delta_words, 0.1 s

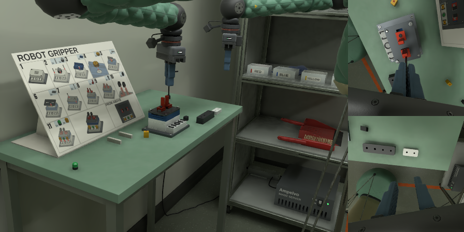R 205 233 1306, 0 100 0, 17 0 99, 30. L -4 267 1157, 0 100 0, -52 0 85, 3. Base. Camera 1224, 1 32 95, 100 -4 0

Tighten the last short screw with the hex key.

L down 8 close 3 B500500500
